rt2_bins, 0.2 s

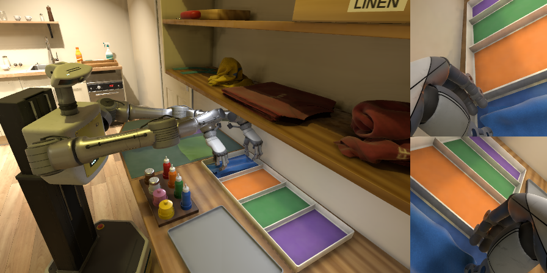R 683 84 59, 0 0 -100, 59 -81 0, 25, tips 15 31 133, 25 72 135, 7 72 135, -11 43 71. L 855 180 58, 0 0 -100, -71 71 0, 26, tips 15 -31 134, 25 -74 135, 6 -73 135, -11 -44 70. Base. Camera 620 -846 699, -1 89 -46, 100 2 2

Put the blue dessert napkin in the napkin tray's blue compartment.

0 131 125 121 128 128 127 189 128 126 129 128 128 128 128 128 129 128 128 129 131 124 121 128 128 128 187 127 130 128 128 128 128 128 128 128 128 128 128 128 128 128
